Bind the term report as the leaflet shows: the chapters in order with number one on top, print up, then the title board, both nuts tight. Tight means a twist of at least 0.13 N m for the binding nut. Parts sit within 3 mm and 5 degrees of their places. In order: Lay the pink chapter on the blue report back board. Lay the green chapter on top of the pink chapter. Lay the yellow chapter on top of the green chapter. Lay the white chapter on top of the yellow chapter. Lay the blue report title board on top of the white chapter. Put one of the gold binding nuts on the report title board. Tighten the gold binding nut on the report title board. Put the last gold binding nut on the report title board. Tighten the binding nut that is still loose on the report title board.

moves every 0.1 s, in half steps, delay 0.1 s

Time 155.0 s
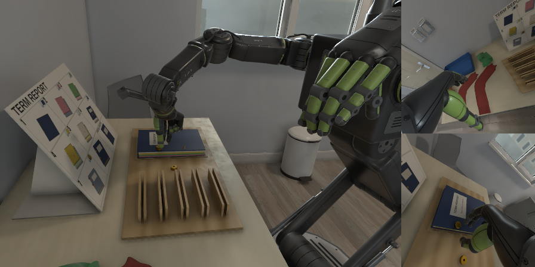C525 R477595442500600500510500600032t515523625i523570626m506570626r490540566l478539559e513525478 L548529337501600500592499539096t515512623i521394624m504394625r487393622l472396602e618530317

R525498469502416500500
R525502467500416500500e501472518
R525506467500416500500e501474518
R525508467500416500500e501476518
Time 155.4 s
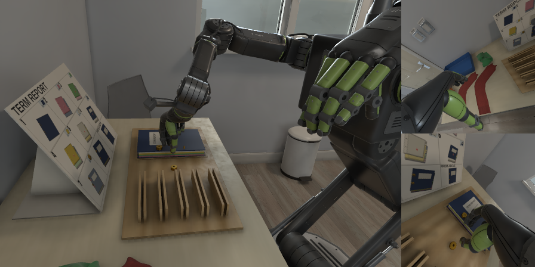C525 R482595435500600501448500586032t515523625i523571626m506570626r490540566l479539560e513519481 L548529337501600500592499539096t515512623i521394624m504394625r487393622l472396602e618530317

R520506476500434500500e499486520
R512502490498468500500e499496508
hold
hold
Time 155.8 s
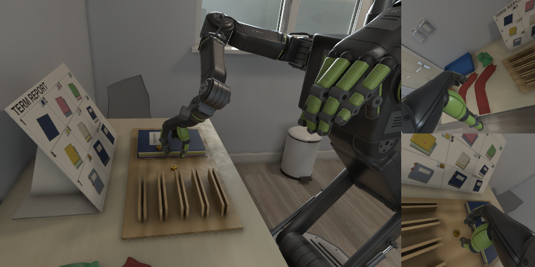C525 R486597429500600501415500553032t515523625i523571626m506570626r490540566l479539560e513515485 L548529337501600500592499539096t515512623i521394624m504394625r487393622l472396602e618530317

hold
R498506502t501504499i500498499m500498499
R496516501t501509498i500495499m500496498r500500498l500500498
R498528500t500503500i500498500m500498500r500500499l501500500
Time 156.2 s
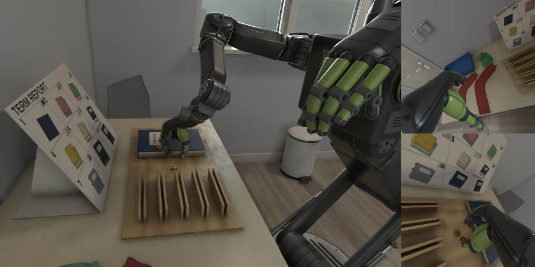C525 R486598429500600500416500554029t515525624i523569625m506569625r490540566l479539560e513516485 L548529337501600500592499539096t515512623i521394624m504394625r487393622l472396602e618530317

R500534502t500505499i500498500m500498500r500500499l501500499
R500534502t500497501i500501501m500502501r500500501l500500501
R500530502m500500501
R502520502t500497501
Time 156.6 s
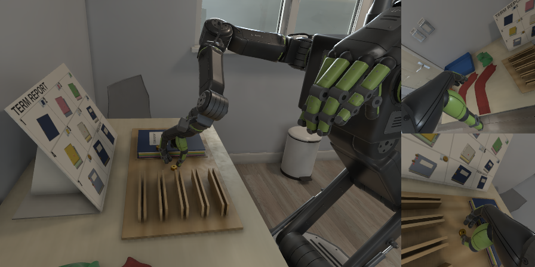C525 R485605429500600500416500554024t515528624i523568626m506568625r490540565l479539559e512520483 L548529337501600500592499539096t515512623i521394624m504394625r487393622l472396602e618530317

R502512502i500499500m500499500
R500506502
R500504502
hold
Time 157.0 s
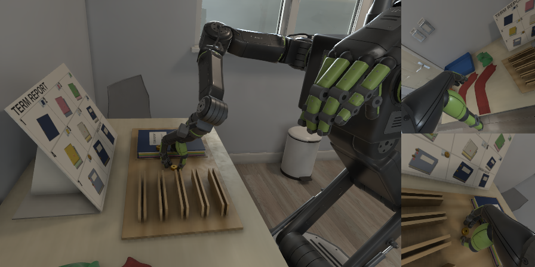C525 R485608429500600500416500554026t515526625i523567626m506567625r490540566l478539560e512522482 L548529337501600500592499539096t515512623i521394624m504394625r487393622l472396602e618530317

hold
Rt500505500i500494500m500495500
hold
R501498504t500506500i500493500m500495500
R502494502t500505500i500491499m500495500
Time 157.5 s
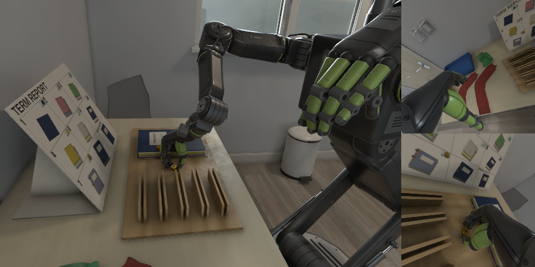C525 R485608429500600500416500554019t515530625i524564626m506563625r490540566l478539560e512522482 L548528337501600500592499539096t515512623i521394624m504394625r487393622l472396602e618530317

R503482504t500505500i500492499m500495500
R503462506t500502499i500497499m500499499
R504452512500492500500t501508497i499497498m500498498r500500499l501500499
R504452513500476500500t502513496i499496498m500496498r500500497l501500497
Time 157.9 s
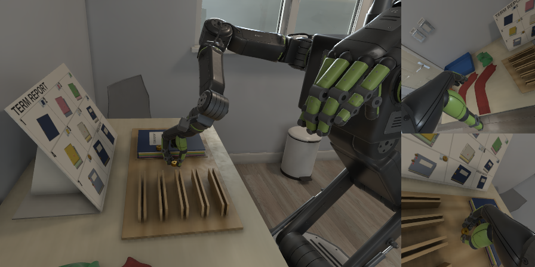C525 R486603429500600500415500553014t515531625i524559626m506560626r490540566l478539560e512520483 L548529337501600500592499539096t515512623i521394624m504394625r487393622l472396602e618530317

R505464517500454500500t502514496i499494498m500495498
R506480521500436500500r500500497l501500497
R506490525500424500500i498493498m499494498r500500497l501501497
R507494527500422500500t501511497
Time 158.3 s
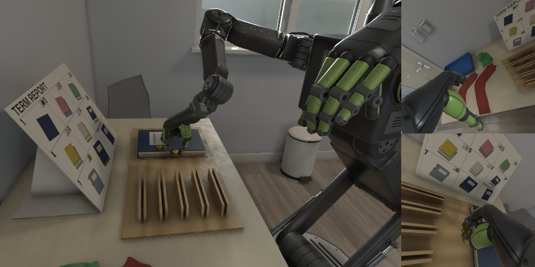C525 R487597433500600500402500518012t515533624i525559626m507561625r490540562l479539556e512513495 L548528337501600500592499539096t515512623i521394624m504394625r487393622l472396602e618530317

R509494531500420500500r500500497l500500498e512512606
R512494535500420500500r500500497l500500498e518518608
R512496536500422500500e526522603
R510496537500422500500e530524596 Le504496497
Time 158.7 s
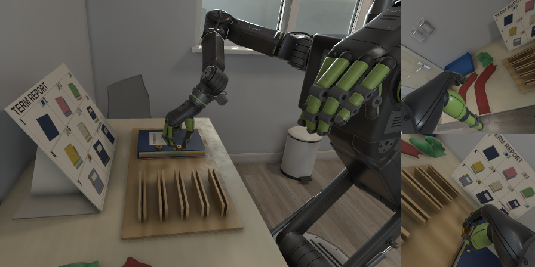C525 R489596440500600500409500459012t515533624i524559626m506560625r490540559l479540553e515514517 L548528337501600500592499539096t515512623i521394624m504394625r487393622l472396602e618530317

R510496537500428500500r500501498l500501499e530526580
R510496537498440500500e530522568
R510502535498456500500e524520549
R508506533500474500500t501512496r499501499l500501499
